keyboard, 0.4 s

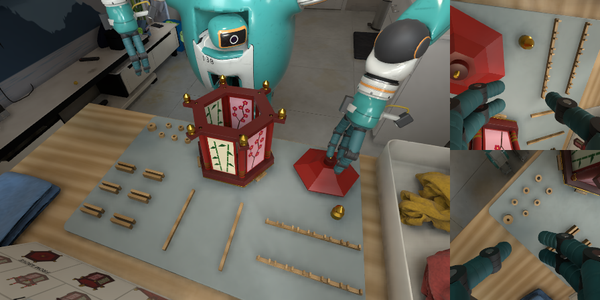R -252 292 586, 1 100 -3, 50 -3 -86, 30, tips 0 -24 145, 12 23 146, -12 23 147. L 220 400 320, -25 93 -28, -28 -34 -90, 45, tips 0 32 146, 12 -31 147, -12 -30 147. Base. Camera 1340, -5 74 67, 100 7 0

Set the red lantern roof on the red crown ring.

L> d14 r20 w39 i12 q17 l5
